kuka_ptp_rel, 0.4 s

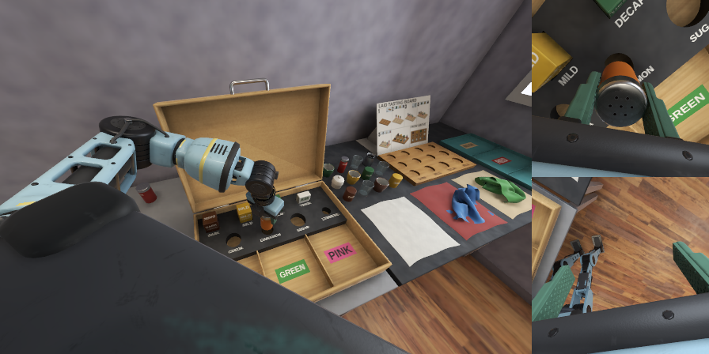R joints -14 127 26 94 124 -87 19, 410 -435 1237, 0 0 -100, 0 -100 0, 110. L joints 94 43 -108 114 71 -69 63, 411 186 925, 14 -3 -99, -20 -98 0, 44. Torso joints 516. Base. Head 26 43. Camera 89 35 1446, 66 32 -68, 43 -90 0

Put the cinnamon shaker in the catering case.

R: PTP_REL {A1 -0.19, A2 0.04, A3 0.02, A4 -0.19, A5 0.02, A6 0.03, A7 -0.13}
L: PTP_REL {A1 -1.53, A2 -0.92, A3 -0.36, A4 -1.36, A5 -1.31, A6 0.95, A7 0.23}
L: GRIP(33.8)
